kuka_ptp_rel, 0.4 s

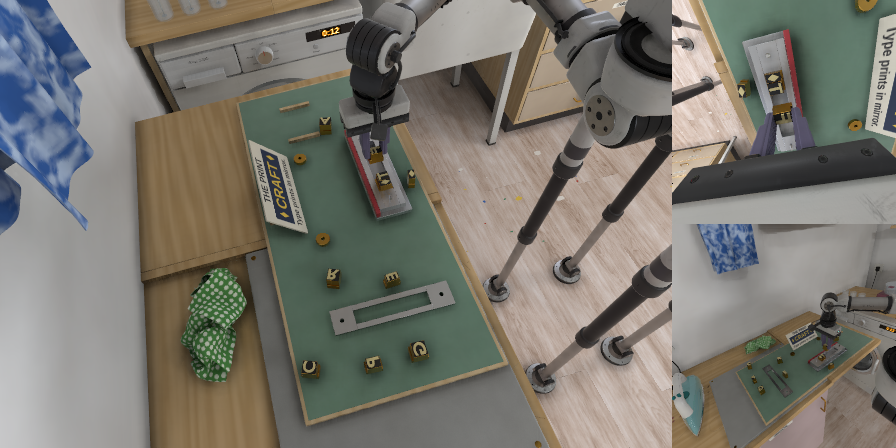R joints 89 100 -82 125 -77 91 -54, 589 -167 969, 0 0 -100, 100 1 0, 23. Torso joints 629. Base. Camera 760 387 1624, -7 -53 -84, -96 26 -8

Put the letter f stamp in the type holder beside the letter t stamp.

PTP_REL {A1 0.13, A2 -1.57, A3 -3.24, A4 1.61, A5 -3.20, A6 -1.93, A7 0.95}
GRIP(18.6)
